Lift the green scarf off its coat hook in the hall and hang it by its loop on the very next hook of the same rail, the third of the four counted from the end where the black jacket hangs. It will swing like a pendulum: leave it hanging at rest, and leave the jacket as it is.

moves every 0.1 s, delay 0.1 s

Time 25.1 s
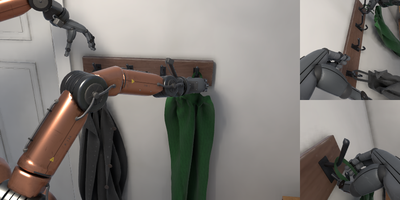C527 R543628536511537592599500489021t513523603i517559605m503554604r489557602e458593445 L442593522500600500422500438081t513510603i518411604m503411605r489410602e352572489

R498489496m500503501r501497499
R498488494t502507499i500495500r501499500
R498486492t504506499i500496500m500502500
R497484489t504505499r500499500
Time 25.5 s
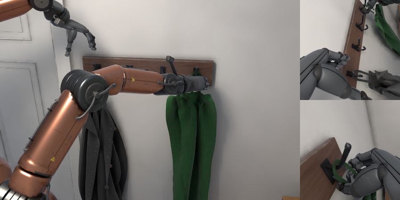C527 R543626536510538592599500489027t510519604i517561606m503557605r490557602e458592444 L442593523500600500422500438081t513510603i518411604m503411605r489410602e352572489

R497481486t503505499i501496499
R497482486t503504499 L497498495
R498485489t503509499i500494499m500499500
R497487489t502513497i500492498m500498499r500498499
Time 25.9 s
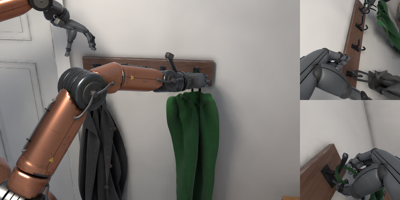C527 R542620531511536592599500489029t511518604i518561605m503558605r490557602e458588439 L442593522500600500421500438081t513510603i518411604m503411605r489410602e352572489

R497491492t501514497i500491498m500498499r500498499
R498492493t501514497i500490498m500498499
R499493491
R499493490t501515496i500490498m500498500
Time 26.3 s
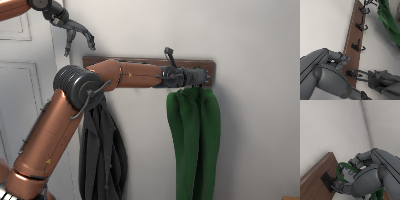C527 R541616528511537592599500489025t511521604i518560605m503556604r489556602e457585435 L442593523500600500422500438081t513510603i518411604m503411605r489410602e352572489

R499494490t501513497m500499500
R499495490t501511497i500492498
R499497491t501509498i499493499m500501500
R498498493t501508498i499494499r500499500
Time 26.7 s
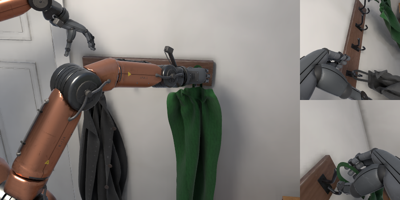C527 R541614523511537592599500489024t511521604i518559605m503555604r489556602e456583431 L442593522500600500422500438081t513510603i518411604m503411605r489410602e352572489

R498499494t500508499i500495500m500501501
R499499494
R500499495i500494499
R500499496t501507499i500495499m500501500
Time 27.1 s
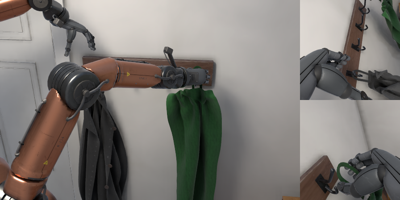C527 R540614521511537592599500489025t511520604i518560605m503557605r489556602e456582429 L442593522500600500422500438081t513510603i518411604m503411605r489410602e352572489

R500499497t500504499i500496499r501500500
Rt500503499i500498500m500502500
Rt500502499
Ri500499500
